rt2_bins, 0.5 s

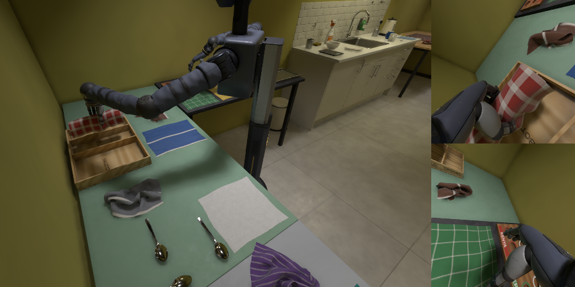R 409 -343 211, 0 -1 -100, 98 22 0, 96, tips 15 -12 123, 21 106 124, 4 107 125, -13 107 122, -28 105 102. L 669 359 149, 9 12 -99, -65 76 3, 44, tips 19 -13 124, 21 -73 126, 4 -72 125, -13 -72 122, -27 -68 109. Base. Camera -186 1068 732, 24 -75 -61, -95 -32 2

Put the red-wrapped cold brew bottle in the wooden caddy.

0 128 128 128 128 128 128 0 128 128 128 128 128 128 128 128 128 128 128 128 128 128 128 131 127 82 129 128 125 177 128 128 128 128 128 128 128 128 128 128 128 128 128 128 128 128 128 128
